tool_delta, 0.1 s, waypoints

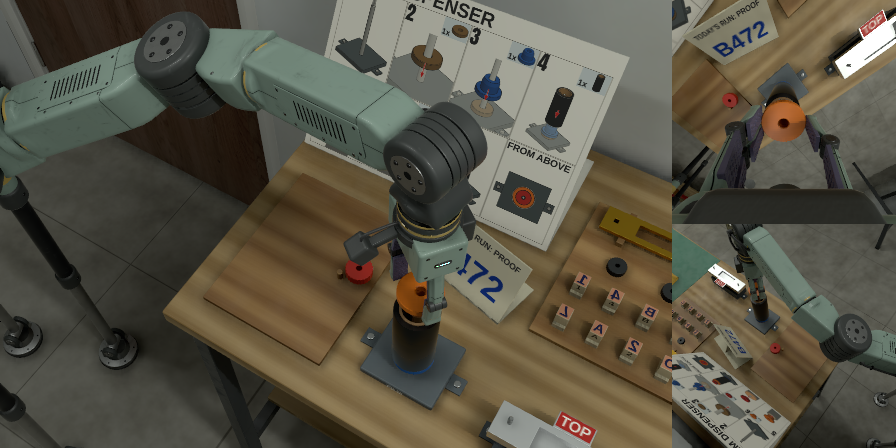R 65 793 437, 0 100 0, 32 0 -95, 54. Camera 1005, -3 83 55, 100 4 0

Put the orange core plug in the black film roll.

R500500504500501500493
